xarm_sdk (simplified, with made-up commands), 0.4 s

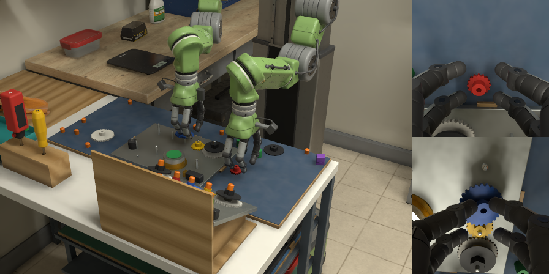R 504 34 70, 0 0 -100, -98 -21 0, 11, tips 18 -10 146, 18 17 149, -18 22 146, -18 -22 147. L 520 233 50, 0 0 -100, 99 11 0, 29, tips 18 22 146, 18 -23 146, -18 -23 146, -18 23 146. Base. Camera 1470 883 793, -67 -54 -50, -63 78 -1
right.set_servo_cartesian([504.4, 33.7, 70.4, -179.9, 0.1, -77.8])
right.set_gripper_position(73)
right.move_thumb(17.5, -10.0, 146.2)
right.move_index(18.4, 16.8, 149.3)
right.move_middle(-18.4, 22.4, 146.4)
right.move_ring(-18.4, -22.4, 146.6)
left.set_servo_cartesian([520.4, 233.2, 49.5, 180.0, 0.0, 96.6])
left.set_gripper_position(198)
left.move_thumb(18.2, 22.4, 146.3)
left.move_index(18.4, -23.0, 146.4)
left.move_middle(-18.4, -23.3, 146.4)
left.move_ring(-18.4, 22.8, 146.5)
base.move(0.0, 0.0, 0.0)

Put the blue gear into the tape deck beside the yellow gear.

right.set_servo_cartesian([503.0, 32.3, 67.5, -179.9, 0.1, -78.0])
right.set_gripper_position(0)
right.move_thumb(17.5, -6.7, 144.7)
right.move_index(18.4, 11.0, 147.8)
right.move_middle(-18.4, 22.7, 146.5)
right.move_ring(-18.4, -22.7, 146.7)
left.set_servo_cartesian([520.4, 233.2, 49.4, 180.0, -0.1, 96.6])
left.set_gripper_position(200)
left.move_thumb(18.6, 22.2, 146.3)
left.move_index(18.4, -22.9, 146.4)
left.move_middle(-18.4, -22.9, 146.4)
base.move(-0.1, 0.0, 0.0)
